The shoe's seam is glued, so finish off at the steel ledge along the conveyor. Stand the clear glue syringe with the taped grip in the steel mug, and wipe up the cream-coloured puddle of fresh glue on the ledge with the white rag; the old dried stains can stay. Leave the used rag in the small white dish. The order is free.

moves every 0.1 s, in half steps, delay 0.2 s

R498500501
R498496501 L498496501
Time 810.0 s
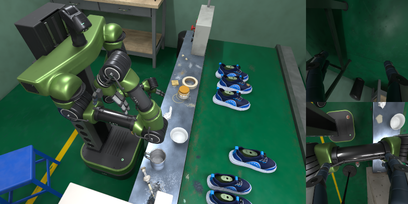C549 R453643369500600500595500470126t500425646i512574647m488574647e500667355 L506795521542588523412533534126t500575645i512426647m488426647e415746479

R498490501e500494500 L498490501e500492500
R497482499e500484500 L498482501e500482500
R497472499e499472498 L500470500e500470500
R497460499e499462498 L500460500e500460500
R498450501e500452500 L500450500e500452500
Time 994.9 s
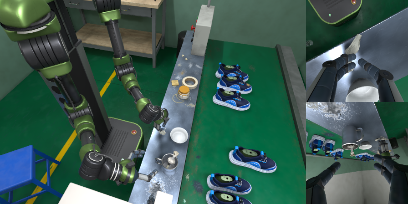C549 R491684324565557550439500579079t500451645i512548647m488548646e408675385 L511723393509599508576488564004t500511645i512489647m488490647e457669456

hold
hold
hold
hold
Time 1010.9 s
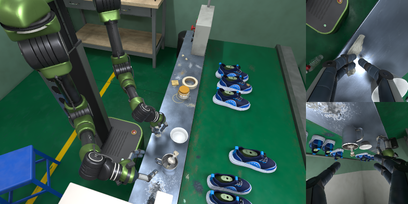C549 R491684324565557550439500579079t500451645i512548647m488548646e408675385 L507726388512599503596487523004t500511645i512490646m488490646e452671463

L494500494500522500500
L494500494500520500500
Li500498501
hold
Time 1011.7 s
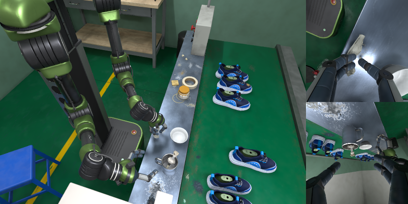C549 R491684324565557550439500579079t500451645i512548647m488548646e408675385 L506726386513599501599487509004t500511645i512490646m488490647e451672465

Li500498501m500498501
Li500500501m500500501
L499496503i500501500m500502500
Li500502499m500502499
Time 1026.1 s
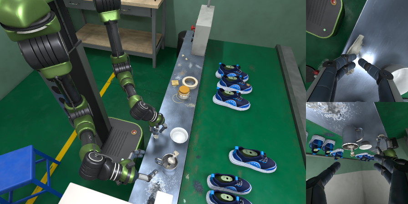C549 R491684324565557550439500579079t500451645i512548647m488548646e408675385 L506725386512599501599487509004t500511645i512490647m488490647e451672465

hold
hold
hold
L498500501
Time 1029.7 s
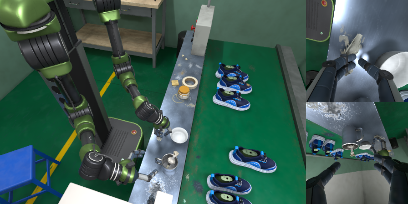C549 R491684323565557550439500579079t500451645i512548647m488548646e408675385 L512726381512599499599488491004t500511645i512490646m488490646e453671463

L502500506499492498500
L502502511500486500500
L502502513500480500500
L502502513500478500500i500500501
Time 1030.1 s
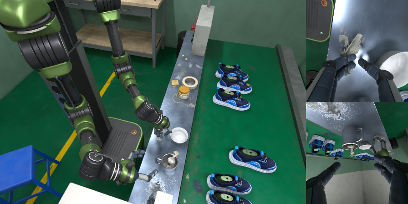C549 R491684324565557550439500579079t500451645i512548647m488548646e408675385 L512726382512599499599488494004t500511645i512490646m488490646e453671463

L503504515500476500500
L503502515500476500500
L503502515502476499500
L501502516502476499500
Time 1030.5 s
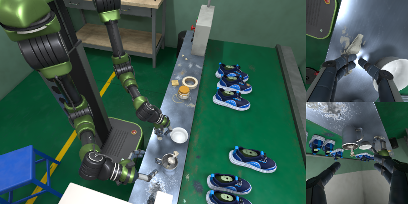C549 R491684323565557550439500579079t500451645i512548647m488548646e408675385 L513726383512599500599488504003t500511645i512491646m488490646e454671462

L501502516500476500500i500498501
L501502516500476500500
L503502515500476500500i500497502
L503502515500476500500
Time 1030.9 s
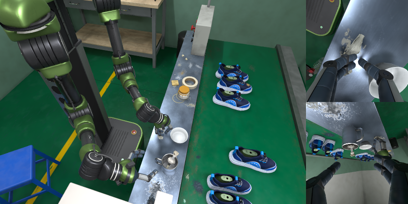C549 R491684323565557550439500579079t500451645i512548647m488548646e408675385 L513726386512599502598488518003t500511645i512492646m488490646e454671460

L503502515500476500500i500496502
L502502518502476499500
L501502516502476499500
L501502516500476500500i500496501
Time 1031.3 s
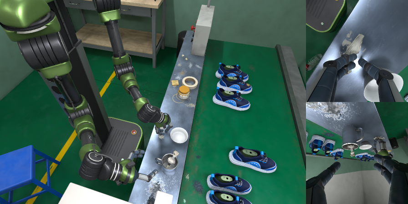C549 R491684323565557550439500579079t500451645i512548647m488548646e408675385 L514726387512599503595488529003t500511645i512491646m488490646e455670459

L501502516500476500500
L501502516500478500500
L501502512500484500500
L501502509i500497502
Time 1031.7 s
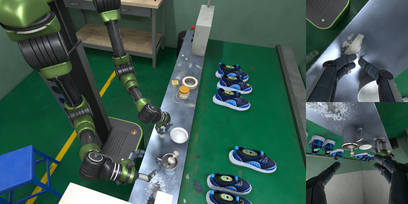C549 R491684323565557550439500579079t500451645i512548647m488548646e408675385 L514726389512599505590488541004t500511645i512490646m488490646e456669458

L502502506
L502502506
L502502506
Li500498501
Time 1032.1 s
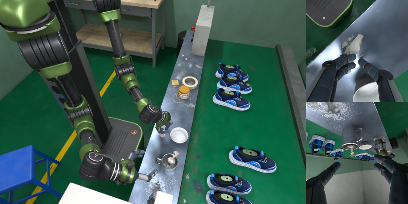C549 R491684323565557550439500579079t500451645i512548647m488548646e408675385 L515726390511599505588488546004t500511645i512489647m488490646e456669457

L502502506
hold
L502502506i500499500
hold
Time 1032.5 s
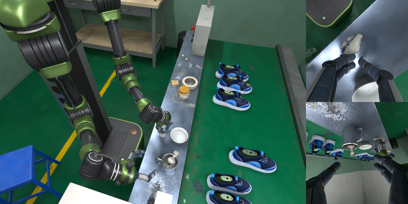C549 R491684324565557550439500579079t500451645i512548647m488548646e408675385 L515726390511599505588488546005t500511645i512488647m488490646e456669457

L502502506i500501500
hold
L500502507
hold
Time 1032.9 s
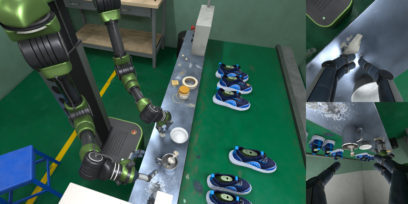C549 R491684324565557550439500579079t500451645i512548647m488548646e408675385 L515726391511599505588488546004t500511645i512489647m488490646e456669458

L500502507
hold
hold
L499502506
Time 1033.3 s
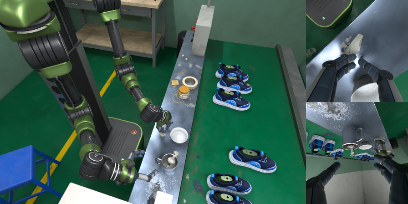C549 R491684323565557550439500579079t500451645i512548647m488548646e408675385 L516726391511599505588488546004t500511645i512490647m488490646e456670458

L499502506
L500502507
hold
L499502506
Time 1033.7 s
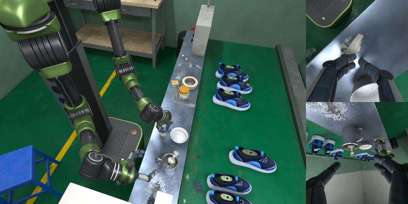C549 R491684323565557550439500579079t500451645i512548647m488548646e408675385 L516726392511599505588488546004t500511645i512490647m488490646e456670458

L499502506
L497502507
hold
hold
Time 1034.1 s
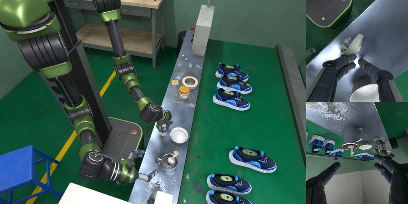C549 R491684324565557550439500579079t500451645i512548647m488548646e408675385 L516726392511599505588488546004t500511645i512491646m488490646e456670459

L496502505
Li500498501
L496502505
L496502505i500497501
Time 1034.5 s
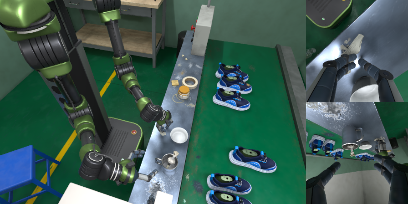C549 R491684324565557550439500579079t500451645i512548647m488548646e408675385 L515726392511599505588488546003t500511645i512491646m488490646e456670459

L496502505
L496502505
L496502505
L496502505i500496502
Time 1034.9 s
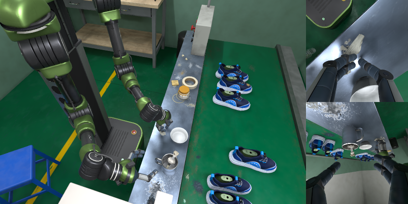C549 R491684324565557550439500579079t500451645i512548647m488548646e408675385 L515726393511599505588488546003t500511645i512491646m488490646e456670460

L495502503
L495502503
L495502503i500495502
L495502503
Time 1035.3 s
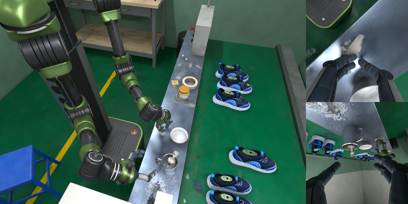C549 R491684324565557550439500579079t500451645i512548647m488548646e408675385 L515726393511599505588487546003t500511645i512491646m488490646e455670460

L495504503
L495504503
L494502502i500494502
hold
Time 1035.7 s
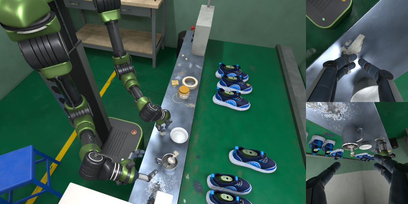C549 R491684324565557550439500579079t500451645i512548647m488548646e408675385 L514726393511599505588487546003t500511645i512491646m488490646e455670460

L495502503
Li500493503
hold
hold
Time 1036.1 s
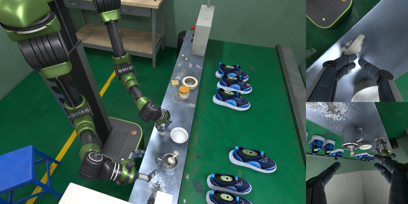C549 R491684324565557550439500579079t500451645i512548647m488548646e408675385 L514726393511599505588487546003t500511645i512491646m488490646e455670460

L497504502
hold
L494502502i500493503
hold
